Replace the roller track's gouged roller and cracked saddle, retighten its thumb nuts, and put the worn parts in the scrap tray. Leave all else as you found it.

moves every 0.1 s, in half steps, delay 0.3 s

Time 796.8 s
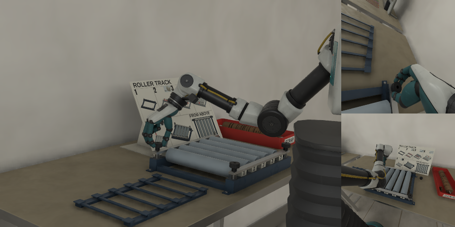C511 R495609674500600500403500475022t514528624i524565625m505566625r489543556l478542551e588578649

R502496499500566500500
R502496499502566499500
R502496499502566499500
R502496499502564499500
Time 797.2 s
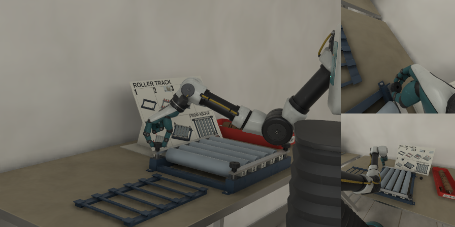C511 R495609674500600500401500517022t514528624i524565625m505566625r489543556l478542551e589583640

R502496499500564500500
R502496499499564498500t506537483i497480493
R502496499499566498500
R502496499501566498500
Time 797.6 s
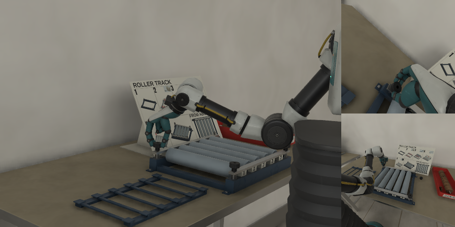C511 R495609674499600500418500557022t515528624i524565625m505566625r489543556l478542551e587583631

R502496499502566499500
R501496498502564499500
R504496499500564500500
R502496499500566500500
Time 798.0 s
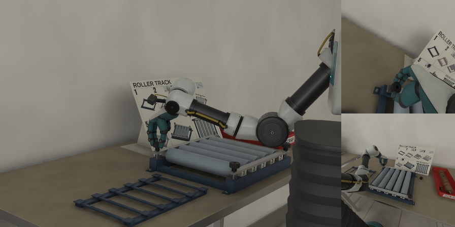C511 R495609674500600499449501586022t515528624i525565625m505565625r489543556l478542551e581581625

R502496499500566500500
R502496499500566500500
R504496499500564500500
R504496499500562500500
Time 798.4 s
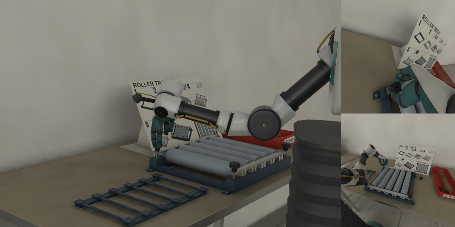C511 R495609674500600500489500599022t516528624i525565625m505565625r489543556l478542551e573575623

R504496499499550498500
R504496499499536498500
hold
hold
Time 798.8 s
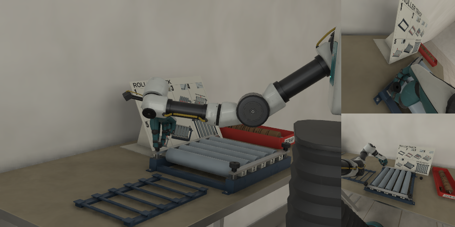C511 R495609674500600500531500595022t516528624i525565625m505565625r489543556l478542551e564565624

Rt505538482i495480492m500481491
hold
Rt504534486i496483494m500484493
Rt501515496i500492498m500493498
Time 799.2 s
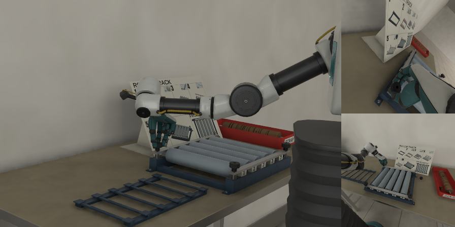C511 R495609674500600500546500589022t516528624i525565625m505565625r489543556l478542551e560559625

Rt499500500i501500500m500501500
Rt500498500i502503500m500503500
Rt500497500i501505500m500505500
Rt499489499i500513500m500513500r500498504l500499503
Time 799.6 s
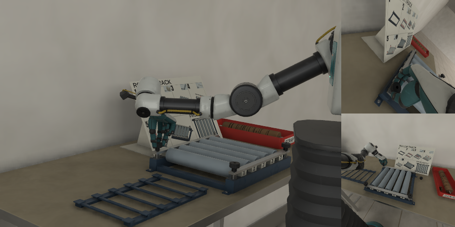C511 R495609674500600500546500589023t516526624i524565625m505565625r489543556l478542551e560559625

Rt499489499i499510500m501510500r500499503
Rt499492500i499506500r500498507l501498506
Rt500499500r500500504
R501496496r500500504l500500503
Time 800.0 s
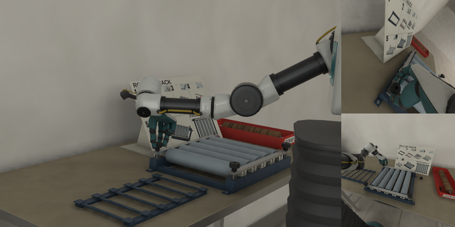C511 R496609674501600500546500589041t516518624i525575625m505574625r490542558l478541553e560559625

Rt500502500r500500502l500500502
R501496498501488502500r500500502
R501496498501470502500
R501498498500446500500r500500501l501500501
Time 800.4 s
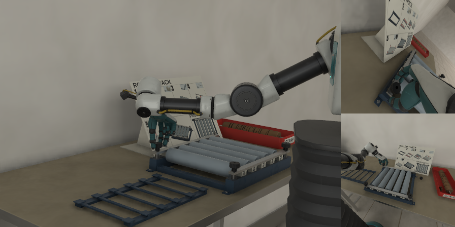C511 R496609674501600500546500589048t515515624i524578625m506578625r490541563l478540558e560559625

R501496498500426500500r500499501
R503498497500416500500
R504496499500412500500r500499501
R501496498500412500500
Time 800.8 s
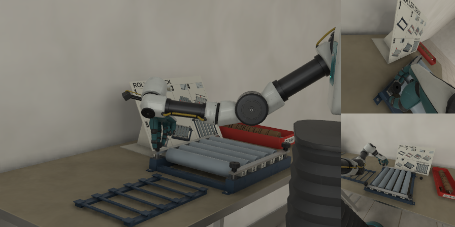C511 R495609674500600500523500597047t515515624i524578625m506578625r490541565l479539559e565565624

R501496498501410502500
R501498498501410502500
R502496499501410502500
R502496499500412500500
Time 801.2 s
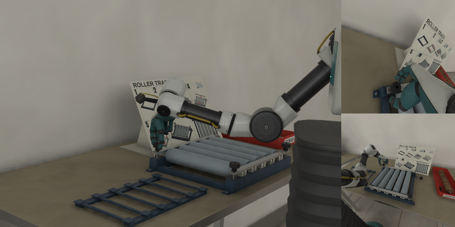C511 R495609674501600499467501594047t515515624i524578625m506578625r490540566l479539559e576577623

R502496499500412500500
R501496498500412500500
R501496498500412500500
R501496498500410500500
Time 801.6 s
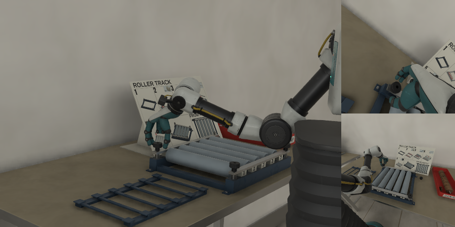C511 R495609674500600500420500559047t515515624i524578625m506578625r490540566l479539559e585583629

R502496499498412501500
R502496499498410501500
R501496498498412501500
R501496498498410501500
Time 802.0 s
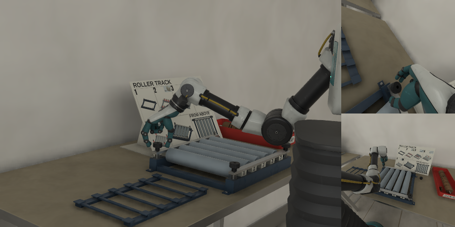C511 R495609674500600501400500505047t515515624i524578625m506578625r490540566l479539559e589582641

R503496497498412499500
R504496499499414498500
R501496498500416500500
R501494498500426500500
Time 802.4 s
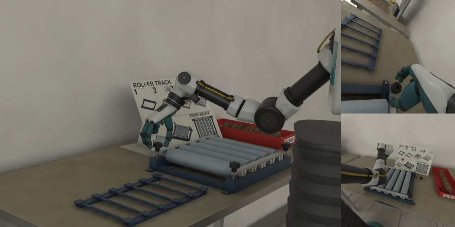C511 R495609674500600500414500449047t515515624i524578625m506578625r490540566l479539559e585575651

R501494498498440501500
R503494497500460500500
hold
hold
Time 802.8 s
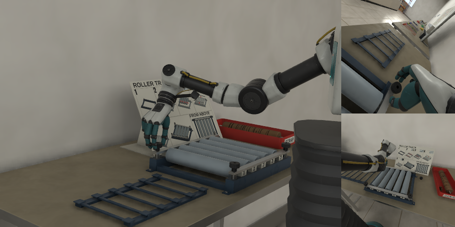C511 R495609674500600500451500413047t515515624i524578625m506578625r490540566l479539559e573561654

hold
hold
Rt500505500i500495500m500495500
hold
Ri500495500m500495500
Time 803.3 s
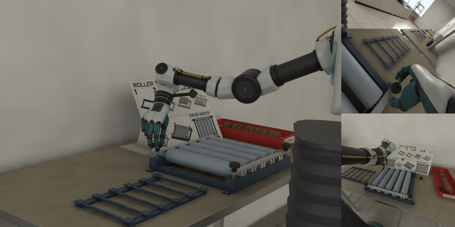C511 R495609674500600500462500407047t515515624i524578625m506578625r490540566l479539559e567553654

Rt500504500i500495500m500495500
Rm500495500
Rt500503500i500496500m500495500
Rt500503500i500496500m500495500
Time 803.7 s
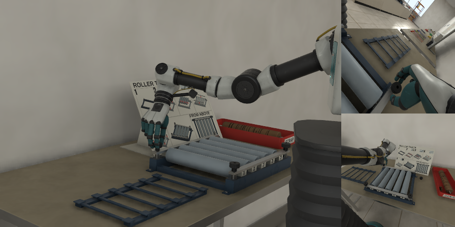C511 R495609674500600500462500407037t515520624i524572625m506572625r490540566l479539559e567553654

Rt500504500i500496500m501500500
Ri500495500m500501500
Rt500499500i499500500m500499500
Rt501515496i498492498m499490497r500500498l500500499
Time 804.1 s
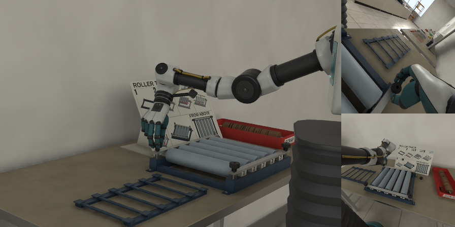C511 R495609674500600500462500407028t515524624i524567625m506567626r490540566l479539559e567553654

Rt502527491i498486495m499485494r500500497l500500497
Rt502524493i498487496m499487495
Rt502526491i498486495m499486494r500500497l501500497
Rt502526491r500500497
Rt502530488i498484494m500484493l501501498
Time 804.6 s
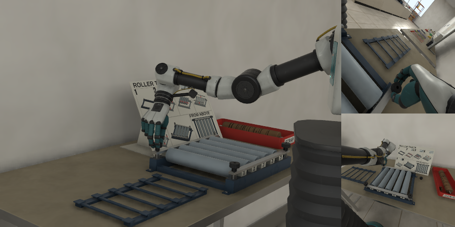C511 R495609674500600500462500407024t516527624i524566625m506566625r490540564l479539558e567553654

Rt503533486i498482494m500482492r500500497l500500498
Rt503536484i498481493m500481491l500500498
R501496498500508500500t502528489i498485495m500484493r500501497l500500498
R501496498500518500500t501525491i497486496m499486494r500501497l500501498
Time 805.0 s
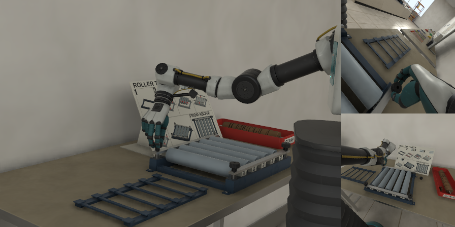C511 R495609674500600500462500407023t516527624i524565625m506566625r490540561l479540555e567553654

R503496497500536500500
R503496497500550500500t502529489i497484495m499484493r500501499l500501499
R503496497501562502500t503533486i497482493m500482492l500501499
R501496498501564502500t504536484i497480493m500480491r500502499
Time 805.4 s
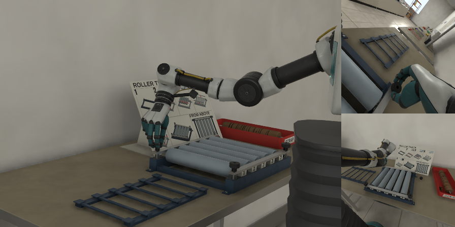C511 R495609674500600500455500411023t516527624i524566625m506566625r490541557l479540552e568555654

R501496498500566500500
R501496498500566500500
R501496498500566500500t503533486i498483494m498482492
R502496499500564500500t502525491i499487495m498486494
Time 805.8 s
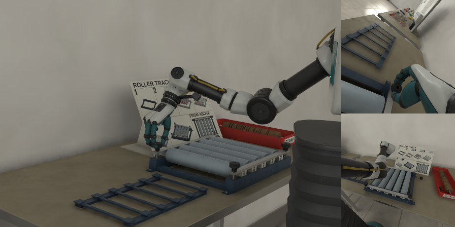C511 R495609674500600500424500434023t515528624i523565625m507566625r490542556l478541551e580568654

R502496499500566500500
R502496499502566499500
R502496499502566499500m499485494
R502496499502564499500
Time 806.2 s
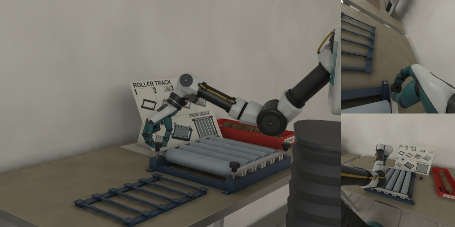C511 R495609674500600499404500472023t515527624i524565625m506566625r490543556l478542551e587577650

R502496499500564500500
R502496499502566499500
R502496499502566499500
R504496499502566499500
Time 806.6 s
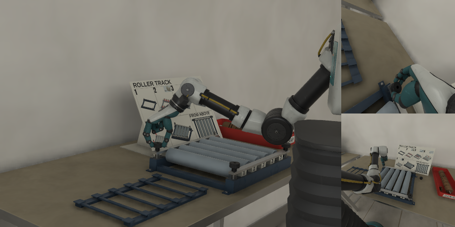C511 R495609674500600500401500515023t515527624i525565625m506566625r490543556l478542551e589582642

R504496499502564499500t502527490i497486496m500484494
R504496499502564499500
R504496499500566500500t502531487i497483494m499482492
R504496499500566500500t503535485i497481493m499480491
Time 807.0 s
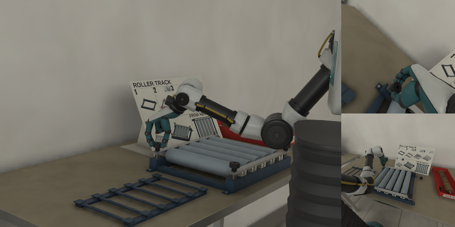C511 R495609674500600500416500555023t516527624i525565625m506566625r490543556l478542551e587583633

R504496499499566498500t503536484i497480493
R504496499501566498500
R504496499501566498500
R505496497502566499500
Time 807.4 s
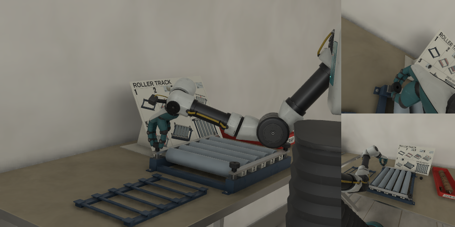C511 R495609674499600500447500585023t516528624i524565625m507566625r490543556l478542551e582582626

R506498498500564500500
R506498498500564500500
R506496498499566498500
R506496498499566498500
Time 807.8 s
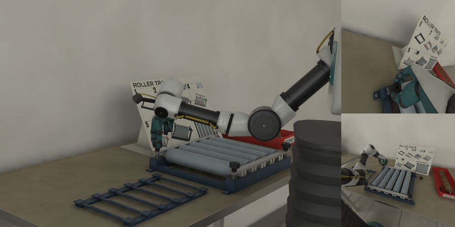C511 R495609674499600500487500599023t516527624i525565625m508566625r490543556l478542551e575576623

R506496498499558498500
R505496497499546498500t504537483i496482493
R505496497498530499500
hold
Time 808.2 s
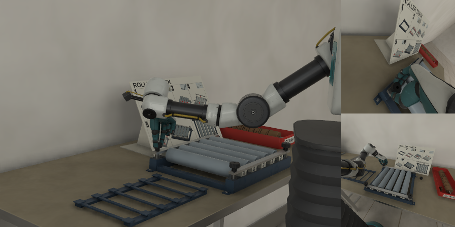C511 R495609674500600501529500596023t515527624i525564625m508566625r490543556l478542551e566567623

R505496497498504501500
hold
hold
R505498497499500498500t503527490i498487496m498486494
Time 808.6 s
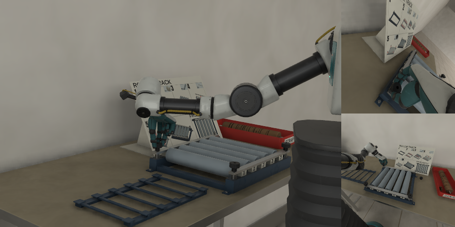C511 R495609674500600500546500589023t516527624i523564625m508566625r490543556l478542551e560559625

Rt501508498i499496499m499496499
Rt500499500i500501500m500501500
Rt499497500i500503500m501503500
R505498497t499495500i500505500m501505500
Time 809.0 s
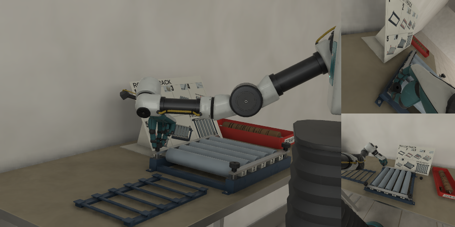C511 R495609674500600501546499589023t516527624i524565625m507566625r490543556l478542551e560559625

Rt499489500i500513500m500512500r500498503l500499501
Rt499489500i500510500m499509500r500498506l501498505
Rt500495500r500499504l500499504
Ri500501500r500500503l500499503
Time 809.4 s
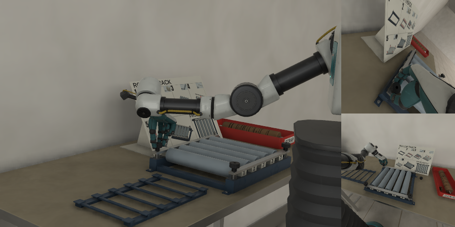C511 R496609674500600500546500589033t516522624i524569625m508570625r490543556l478541551e560559625

Rt500502500r500500502l500500502
R501496498500496500500
R501496498500482500500r500500502l500500502
R501496498500464500500r500500502
R501496498501440502500r500500502l500500502
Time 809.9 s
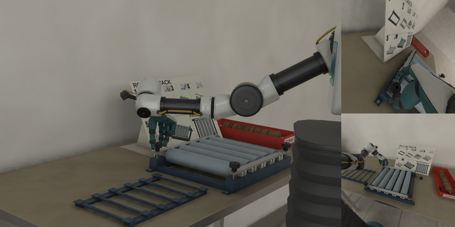C511 R496609674500600500546500589048t515515624i524578625m507578625r490541562l478540556e560559625

R503496497501422502500r500500502l501500502
R503498497500414500500
R503496497500412500500
R501496498500412500500
